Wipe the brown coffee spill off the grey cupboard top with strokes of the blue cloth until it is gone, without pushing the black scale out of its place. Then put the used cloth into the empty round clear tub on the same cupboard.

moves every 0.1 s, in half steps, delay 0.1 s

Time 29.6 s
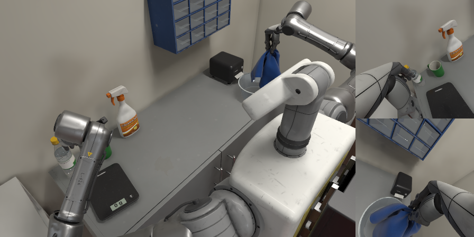C542 R598664537500600500459500591002t516538635i527555636m507557636r489551631e665644452 L403666395500600498570499428104t509510633i525388635m507387635r489387631e413670306

R478566506t505540481e498510501
R480580505t505540481
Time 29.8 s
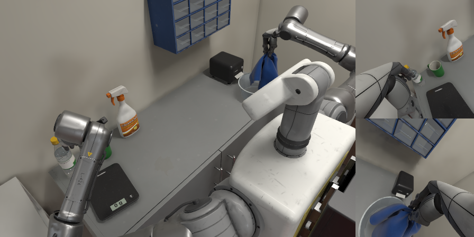C542 R595670538500600500459500591002t516538635i527555636m507557636r489551631e665645452 L403666395500600498570499428104t509510633i525388635m507387635r489387631e413670306

R484584503t505540481
R487584501t505540481
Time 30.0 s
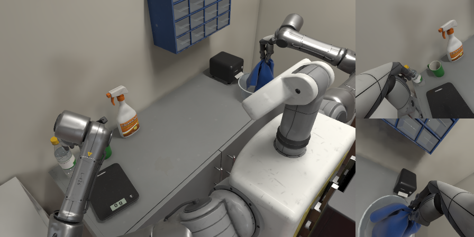C542 R594679539500600500459500591002t516538635i527555636m507557636r489551631e664648452 L403667395500600498570499428104t509510633i525388635m507387635r489387631e413670306

R490584498t505540481
R491584495t505540481
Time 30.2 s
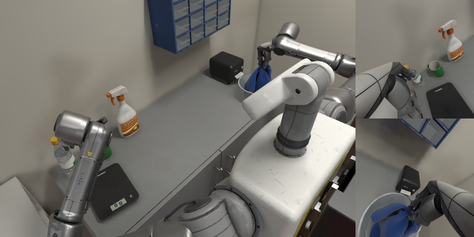C542 R593688539500600500459500591002t516538635i527555636m507557636r489551631e664652452 L403666395500600498570499428104t509510633i525388635m507387635r489387631e413670306

R490586494t505540481
R490586494t505540481
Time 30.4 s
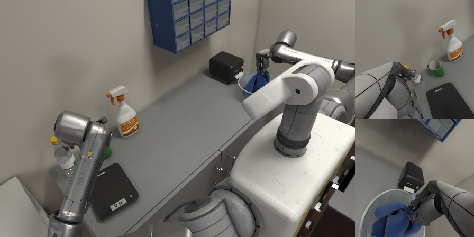C542 R592698539500600500459500591002t516538635i527555636m507557636r489551631e664656451 L403666395500600498570499428104t509510633i525388635m507387635r489387631e413670306

R490584494t505540481
R493574494t505540481
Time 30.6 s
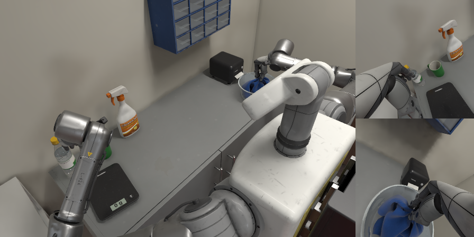C542 R591707538500600500459500591002t516538635i527555636m507557636r489551631e663662450 L403666395500600498570499428104t509510633i525388635m507387635r489387631e413670306

R495556494t505540481
R497536495t505540481
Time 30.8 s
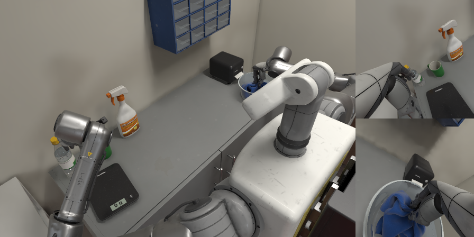C542 R590713538500600500459500591002t516538635i527555636m507557636r489551631e662666449 L403667395500600498570499428104t509510633i525388635m507387635r489387631e413670306

R498516496t505540481
Rt505540481
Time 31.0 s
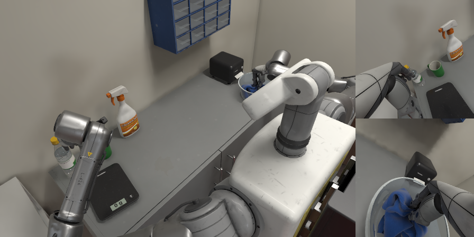C542 R590715538500600500459500591002t516538635i527555636m507557636r489551631e661667449 L403666394500600498570499428104t509510633i525388635m507387635r489387631e413670306

Rt505540481
Rt505540481
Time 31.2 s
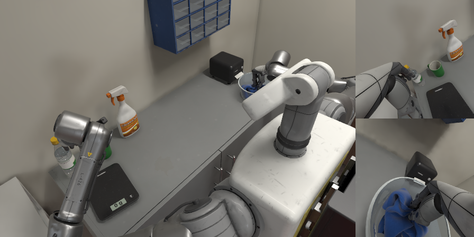C542 R590715538500600500459500591002t516538635i527555636m507557636r489551631e661667449 L403667394500600498570499428104t509510633i525388635m507387635r489387631e413670306

Rt505537483i494481491m499489494r500502501
R501500497t500513495i498502500m500507500r499519504
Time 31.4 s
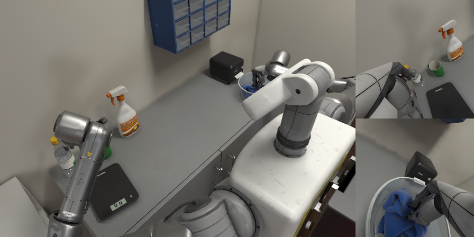C542 R590715538500600500459500591003t516538635i526556636m507557636r489552631e661667449 L403667394500600498570499428104t509510633i525388635m507387635r489387631e413670306

R501498497t495479500i501530502m500530501r499539503
R501494497t494461499i502542499m500542499r500540500
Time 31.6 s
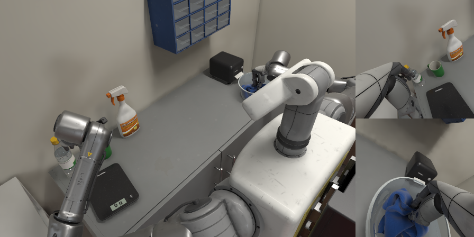C542 R590715538500600500459500591011t516538634i526564638m507567637r488570635e661667449 L403667394500600498570499428104t509510633i525388635m507387635r489387631e413670306

R501488497t493457498i500539497m499538498
R501482497t495466495i497529494m499523497r501511498
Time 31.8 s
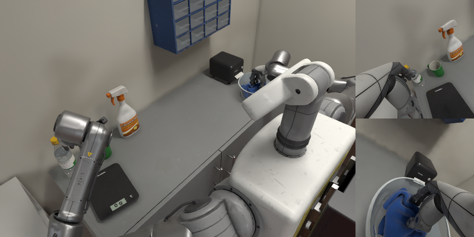C542 R590715538500600500459500591073t511507635i527595637m507597636r489594633e662667449 L403667395500600498570499428104t509510633i525388635m507387635r489387631e413670306

R501468497t497480494i496516495m500506499r500509498
R501448497t499494498i499503499m500499500
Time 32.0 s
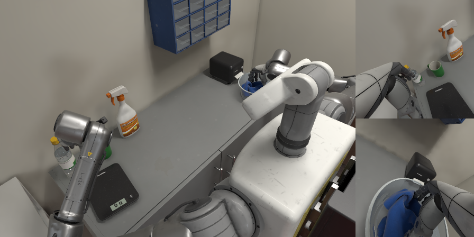C542 R590712538500600500459500591099t509491631i524608633m506605635r489598632e662665449 L403667395500600498570499428104t509510633i525388635m507387635r489387631e413670306

R502428495t501507502i501495502
R500414487t501511504i501493503
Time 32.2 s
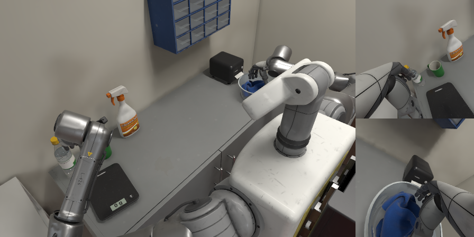C542 R590705538500600500459499591096t509492631i524606634m506603635r489602631e663662450 L403666395500600498570499428104t509510633i525388635m507387635r489387631e413670306

R500404476t501508502
R500404462
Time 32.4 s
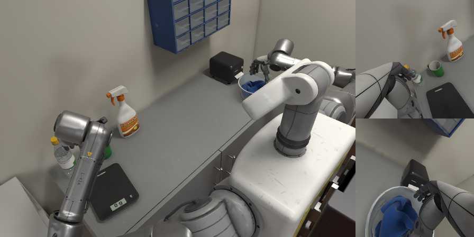C542 R590696536499600501459499591087t510499634i525602635m506602635r489603631e664657450 L403667395500600498570499428104t509510633i525388635m507387635r489387631e413670306

R501412455
R500426453
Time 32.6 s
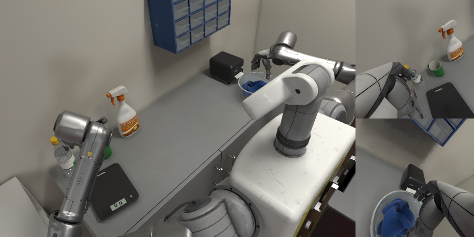C542 R590687531499600501459499591086t510500634i524602635m506602635r489603631e666653449 L403667395500600498570499428104t509510633i525388635m507387635r489387631e413670306

R500442458
R500462467
